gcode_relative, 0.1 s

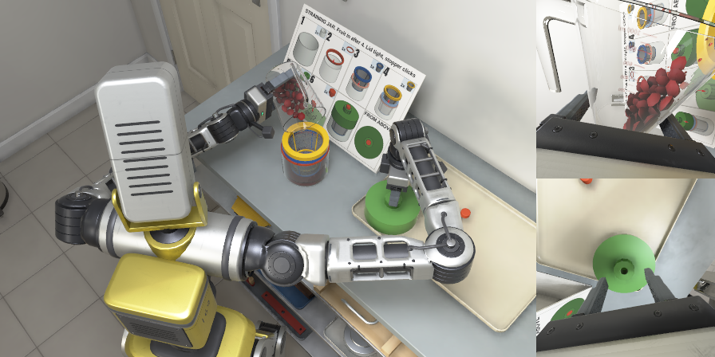R 372 -414 113, 0 0 -100, -100 3 0, 64. L 557 -112 235, 77 -63 8, 23 17 -96, 100. Base. Camera -415 -371 1229, 55 20 -81, 24 -97 -7

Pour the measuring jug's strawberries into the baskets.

T2 G91 G1 X-0.5 Y-0.2 Z0.8 A0.4 B-0.2 C0.0 S85.0
